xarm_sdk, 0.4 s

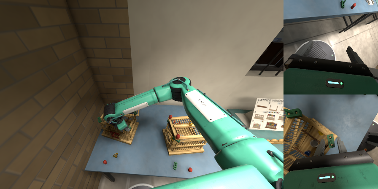R 500 24 222, 11 -32 -94, -95 -32 0, 38. L 114 16 88, 30 -67 -69, -70 -64 32, 110. Base. Head -10 40. Camera 137 -14 810, 75 -13 -65, -17 -98 0
right.set_servo_cartesian([500.5, 23.9, 221.9, -179.7, -19.8, -71.4])
right.set_gripper_position(297)
left.set_servo_cartesian([113.9, 15.8, 87.6, 154.9, -40.8, -30.4])
left.set_gripper_position(850)
base.move(0.0, 0.0, 0.0)
head.move(-10.1, 40.1)

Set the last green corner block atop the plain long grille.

right.set_servo_cartesian([469.5, 14.3, 269.1, -182.7, -17.9, -59.3])
left.set_servo_cartesian([113.7, 15.8, 87.6, 154.9, -40.8, -30.4])
base.move(-0.2, 0.0, 0.0)
